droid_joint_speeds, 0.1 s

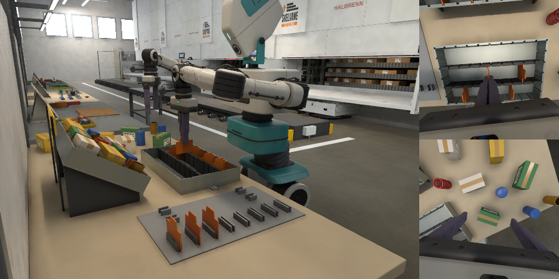R joints 118 68 -99 104 -76 105 -114, 412 -367 1037, 0 0 -100, -50 -87 0, 128. L joints 99 17 -86 104 100 -95 -81, 381 16 969, 0 1 -100, 20 -98 -1, 2. Torso joints 330. Base. Camera 747 1058 1259, -40 -88 -25, -91 41 1

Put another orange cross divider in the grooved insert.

[0.00, -0.01, 0.00, 0.00, 0.00, 0.00, 0.00, 0.00, -0.09, -0.49, -0.05, -0.34, -0.11, 0.07, 0.00, 1.00, 0.000, 0.000, 0.000, 0.00]
